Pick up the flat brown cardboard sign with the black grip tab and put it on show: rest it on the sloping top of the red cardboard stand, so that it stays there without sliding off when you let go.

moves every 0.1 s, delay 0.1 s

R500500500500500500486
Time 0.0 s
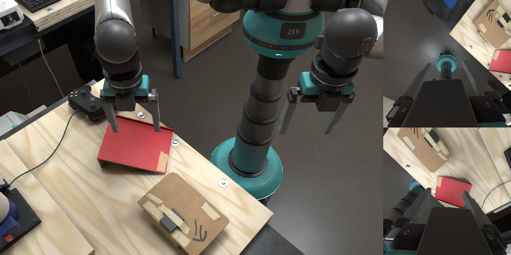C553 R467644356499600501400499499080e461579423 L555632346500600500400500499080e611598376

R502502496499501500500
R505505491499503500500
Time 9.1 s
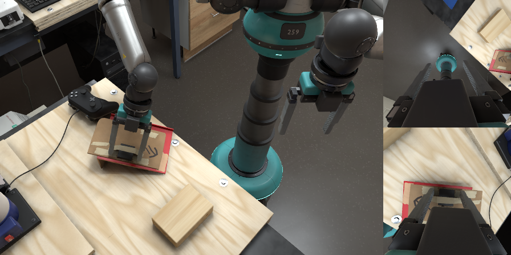C553 R454685365471590467404473508066e452593438 L555632346500600500400500499080e611598376

R506478506
R506469507
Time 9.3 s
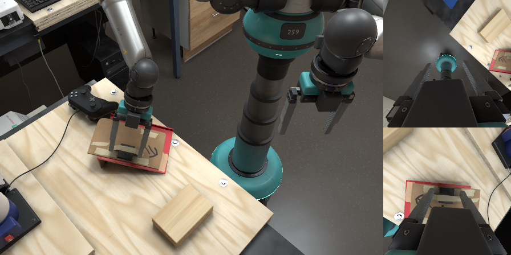C553 R455680366471590466404473508066e454587439 L555632346500600500400500499080e611598376

R506463507
R505460506
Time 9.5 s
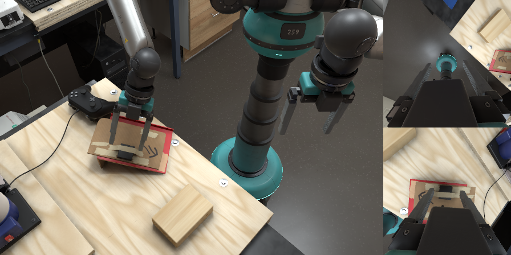C553 R456672368471590466404472508066e457580442 L555632346500600500400500499080e611598376

R504461504500500500500
R502467502e513477511
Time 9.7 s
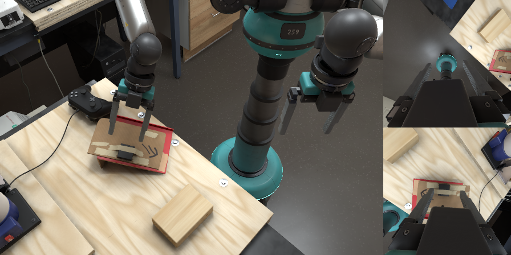C553 R457663369471590466404472509066e460574445 L555632346500600500400500499080e611598376

R501477501
R500487500
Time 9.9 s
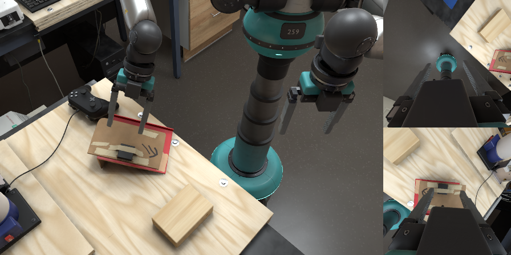C553 R457658369471590466404472508066e462570447 L555632346500600500400500499080e611598376

hold
hold
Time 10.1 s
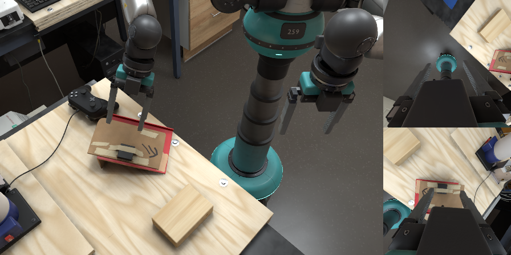C553 R457657369471590466404472508066e462570447 L555632346500600500400500499080e611598376

R500500500
hold
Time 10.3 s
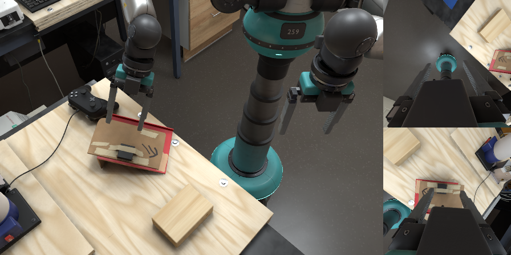C553 R457657369471590466404472508066e463570447 L555632346500600500400500499080e611598376

hold
hold
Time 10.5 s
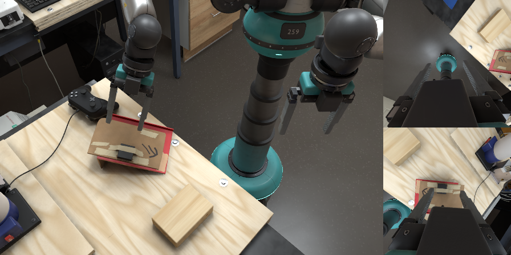C553 R457657369471590466404472508066e462570447 L555632346500600500400500499080e611598376

hold
hold
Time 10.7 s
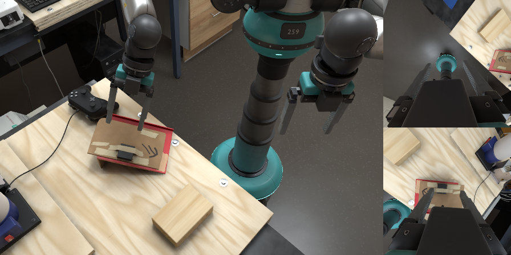C553 R457657369471590466404472508066e462570447 L555632346500600500400500499080e611598376

hold
hold
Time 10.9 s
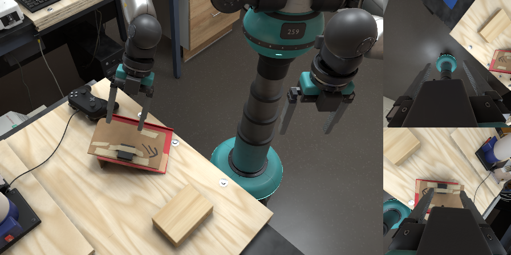C553 R457657369471590466404472508066e462570447 L555632346500600500400500499080e611598376

done
